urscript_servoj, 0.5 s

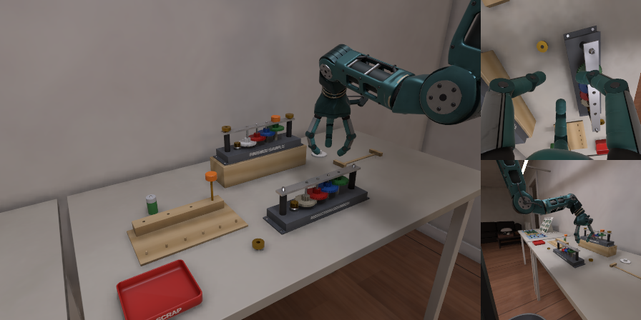R joints -4 7 97 -28 -74 -135, 471 -19 934, 0 0 -100, -77 64 0, 53, tips 0 -35 152, 30 17 153, -30 17 152. Torso joints 840. Base. Camera -151 546 1257, 83 -39 -40, -44 -90 -3
servoj([-0.0778, 0.1138, 1.6864, -0.4862, -1.2892, -2.3569])
rq_move(164)
set_thumb([0.000, -0.035, 0.152])
set_index([0.030, 0.017, 0.153])
set_middle([-0.030, 0.017, 0.152])
set_torso([0.840])
set_base([0.000, 0.000, 0.0000])

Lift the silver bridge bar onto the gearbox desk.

servoj([-0.3498, 0.0553, 1.7348, -0.6692, -1.5725, -1.9232])
rq_move(132)
set_thumb([0.000, -0.044, 0.152])
set_index([0.039, 0.022, 0.153])
set_middle([-0.039, 0.022, 0.152])
set_base([0.000, 0.000, -0.0002])
